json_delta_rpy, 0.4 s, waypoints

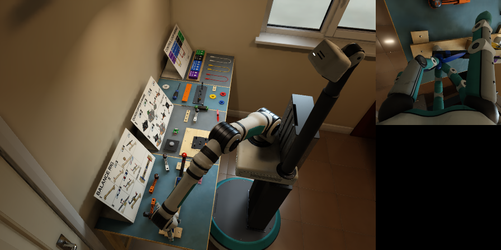R 442 436 123, -1 -35 -94, -82 -53 20, 9, tips 0 -12 146, 99 -32 141, 8 11 146, -8 11 146, -89 -29 145. Base. Camera 279 887 1378, 12 -64 -76, -98 -19 1

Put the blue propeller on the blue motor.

{"arm": {"position": {"x": 0.5, "y": -0.9, "z": -2.2}, "rotation": {"roll": 0.5, "pitch": -0.2, "yaw": 0.0}, "grip": 0.00, "thumb": {"thumb_x": 0.0, "thumb_y": 14.5, "thumb_z": -9.2}, "index": {"index_x": 2.0, "index_y": -0.7, "index_z": -1.1}, "middle": {"middle_x": -6.3, "middle_y": -10.7, "middle_z": -7.0}, "ring": {"ring_x": 7.1, "ring_y": -11.2, "ring_z": -7.2}, "little": {"little_x": -0.1, "little_y": -0.1, "little_z": -0.1}}}
